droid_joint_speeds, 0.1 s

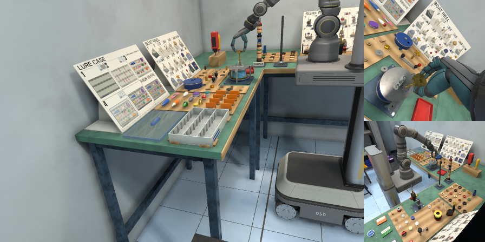R joints -2 -1 0 129 -1 17 3, 458 31 963, -2 2 -100, 100 1 -2, 31, tips 13 17 104, 20 61 105, 5 60 105. Torso joints 530. Base. Camera 167 1428 1223, 40 -82 -42, -91 -39 -11

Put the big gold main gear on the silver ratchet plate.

[0.00, 0.02, 0.00, 0.02, 0.00, -0.03, -0.01, 0.80, 0.000, 0.000, 0.000, 0.000, 0.000, 0.000, 0.000, 0.000, 0.000, 0.000, 0.000, 0.000, 0.00]
